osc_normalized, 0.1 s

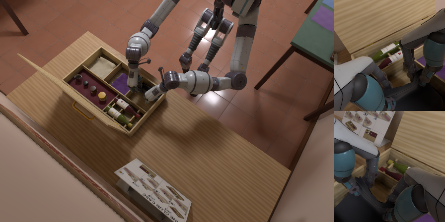R 788 -90 901, -14 24 -96, 98 20 -9, 0, tips 21 45 155, 30 65 156, 6 64 156. L 791 4 902, -15 -23 -96, -97 24 9, 0, tips 22 -48 152, 30 -68 153, 6 -69 153. Base. Camera 1327 399 2197, -37 -17 -91, -58 81 8

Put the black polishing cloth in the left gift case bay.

[0.010, -0.008, -0.009, -0.011, -0.014, 0.013, 1.00, 0.000, 0.000, 0.000, 0.000, 0.000, 0.000, 0.000, 0.000, 0.000, 0.015, 0.000, -0.008, 0.000, 0.000, 0.000, 1.00, 0.000, 0.000, 0.000, 0.000, 0.000, 0.000, 0.000, 0.000, 0.000, 0.000, 0.000, 0.000]
